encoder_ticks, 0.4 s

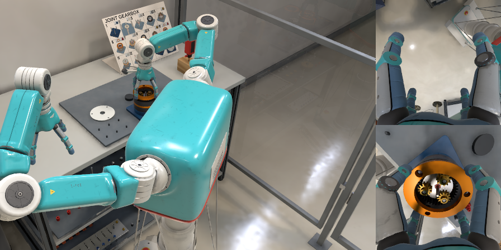R joints 75 102 -73 133 -79 78 -25, 317 -381 979, 0 0 -100, -28 -96 0, 107, tips 0 -60 124, 59 0 124, 0 60 125, -60 0 124. L joints 97 76 -46 115 -54 115 -16, 322 270 1204, 0 0 -100, 0 -100 0, 126, tips 0 73 123, 73 0 123, 0 -73 123, -73 0 123. Torso joints 431. Base. Camera -265 888 1947, 21 -74 -64, -94 -33 6
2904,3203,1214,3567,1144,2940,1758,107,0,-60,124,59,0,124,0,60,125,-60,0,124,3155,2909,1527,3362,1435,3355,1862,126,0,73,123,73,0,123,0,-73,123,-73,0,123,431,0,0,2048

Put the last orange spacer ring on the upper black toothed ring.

2894,3201,1209,3572,1131,2927,1765,92,0,-53,125,45,0,126,0,47,126,-46,0,126,3155,2909,1528,3362,1435,3355,1862,126,0,73,123,73,0,123,0,-73,123,-73,0,123,431,0,0,2048
